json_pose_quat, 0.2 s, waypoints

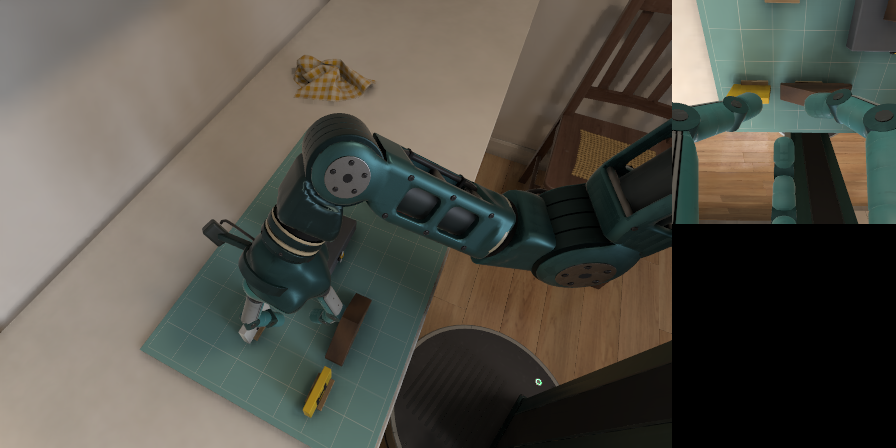R 377 291 194, -1 0 -100, -22 -98 1, 39, tips 0 -28 151, 24 14 150, -24 14 151. Camera 216 394 664, 37 -41 -83, -74 -67 1
{"arm": {"position": [0.377, 0.291, 0.194], "rotation": [0.002, 0.994, -0.109, -0.006], "gripper": 0.039, "thumb": [0.000, -0.028, 0.151], "index": [0.024, 0.014, 0.150], "middle": [-0.024, 0.014, 0.151]}}

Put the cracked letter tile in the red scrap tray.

{"arm": {"position": [0.405, 0.271, 0.231], "rotation": [0.003, 0.994, -0.108, -0.016], "gripper": 0.049, "thumb": [0.000, -0.032, 0.152], "index": [0.028, 0.017, 0.152], "middle": [-0.028, 0.016, 0.152]}}
